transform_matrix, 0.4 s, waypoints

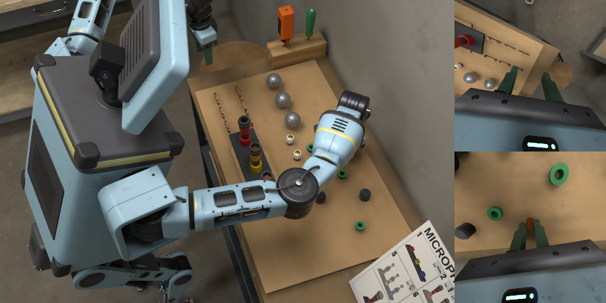R 650 -215 42, 0 -1 -100, 9 100 -1, 18. L 421 198 209, 0 0 -100, 1 100 0, 50. Base. Camera 23 -818 1291, 22 52 -83, 88 -48 -6
right matrix: -0.996 0.091 -0.002 0.650 0.091 0.996 -0.007 -0.215 0.001 -0.007 -1.000 0.042; gripper: 0.018
left matrix: -1.000 0.014 0.002 0.421 0.014 1.000 0.002 0.198 -0.002 0.002 -1.000 0.209; gripper: 0.050
base: 0.000 0.000 0.000

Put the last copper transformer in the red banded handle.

right matrix: -0.996 0.090 -0.003 0.649 0.090 0.996 -0.015 -0.214 0.002 -0.015 -1.000 0.102; gripper: 0.000
